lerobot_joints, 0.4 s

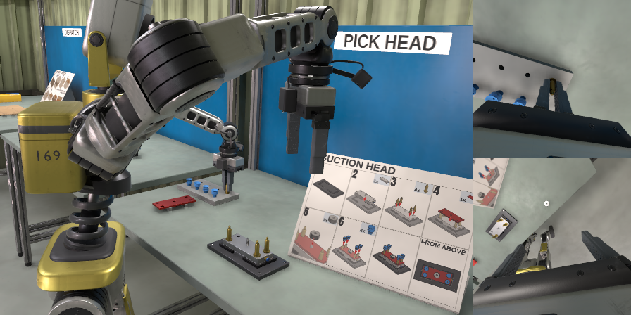R joints 147 55 -123 104 -58 99 -138, 381 -280 376, 0 0 -100, 0 -100 0, 110. L joints 78 78 -101 85 -90 67 -136, 393 495 41, 0 0 -100, 60 -80 0, 11. Torso joints 481. Base. Camera 133 -929 563, 19 94 -27, 98 -19 3
{"right_j1.pos": 146.6, "right_j2.pos": 55.5, "right_j3.pos": -123.0, "right_j4.pos": 104.4, "right_j5.pos": -57.8, "right_j6.pos": 98.7, "right_j7.pos": -137.7, "right_grip.pos": 100, "left_j1.pos": 78.0, "left_j2.pos": 77.8, "left_j3.pos": -101.5, "left_j4.pos": 84.7, "left_j5.pos": -90.3, "left_j6.pos": 66.9, "left_j7.pos": -136.2, "left_grip.pos": 10, "t1.pos": 480.9, "forward.pos": 0.0, "left.pos": 0.0, "turn_left.pos": 0.0}

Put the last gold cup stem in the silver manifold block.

{"right_j1.pos": 146.7, "right_j2.pos": 55.6, "right_j3.pos": -123.0, "right_j4.pos": 104.4, "right_j5.pos": -57.8, "right_j6.pos": 98.7, "right_j7.pos": -137.7, "right_grip.pos": 100, "left_j1.pos": 79.8, "left_j2.pos": 79.2, "left_j3.pos": -100.1, "left_j4.pos": 86.6, "left_j5.pos": -90.6, "left_j6.pos": 70.0, "left_j7.pos": -135.7, "left_grip.pos": 0, "t1.pos": 481.0, "forward.pos": -0.2, "left.pos": 0.0, "turn_left.pos": 0.0}
